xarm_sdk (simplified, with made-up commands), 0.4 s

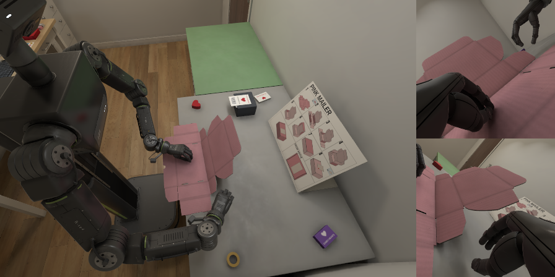R 513 -243 54, 23 37 -90, 48 76 44, 22, tips 12 22 105, 17 56 105, 4 57 106, -10 58 102, -24 59 92. L 385 -19 9, 54 -28 -79, -78 19 -60, 0, tips 13 -41 100, 17 -48 105, 3 -49 104, -11 -48 102, -23 -45 92. Base. Camera 443 -480 867, 6 56 -83, 99 -14 -3
right.set_servo_cartesian([512.6, -242.8, 53.7, 153.8, -0.1, 147.7])
right.set_gripper_position(233)
right.move_thumb(12.3, 21.8, 104.7)
right.move_index(17.3, 56.3, 105.4)
right.move_middle(3.6, 56.6, 105.5)
right.move_ring(-10.5, 57.7, 102.2)
right.move_little(-23.5, 59.4, 91.7)
left.set_servo_cartesian([385.3, -19.1, 8.6, -143.0, -6.3, -108.7])
left.set_gripper_position(0)
left.move_thumb(13.3, -41.5, 100.0)
left.move_index(17.4, -48.2, 105.0)
left.move_middle(3.4, -48.5, 103.9)
left.move_ring(-10.7, -48.3, 102.4)
left.move_little(-23.4, -45.2, 92.0)
base.move(0.0, 0.0, 0.0)

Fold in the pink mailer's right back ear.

right.set_servo_cartesian([512.5, -216.3, 25.6, 154.1, 0.2, 151.7])
right.set_gripper_position(232)
right.move_thumb(12.5, 22.0, 104.9)
right.move_index(17.3, 56.5, 105.5)
right.move_middle(3.6, 56.1, 105.2)
right.move_ring(-10.5, 57.6, 102.3)
right.move_little(-23.4, 60.1, 91.6)
left.set_servo_cartesian([385.5, -19.3, 0.9, -143.8, -6.5, -108.7])
left.move_thumb(13.4, -34.7, 102.3)
left.move_index(17.2, -44.5, 103.5)
left.move_middle(3.5, -46.5, 104.4)
left.move_ring(-10.6, -45.9, 101.8)
base.move(-0.1, 0.2, 0.0)
